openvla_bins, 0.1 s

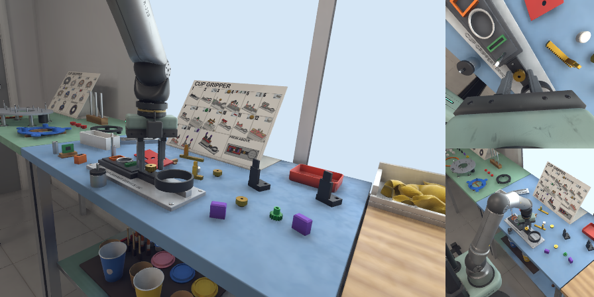R -173 40 580, -9 96 25, 90 -3 43, 32. Base. Camera 246, 8 -97 -25

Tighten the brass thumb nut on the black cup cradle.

128 128 128 131 90 118 75 128 128 128
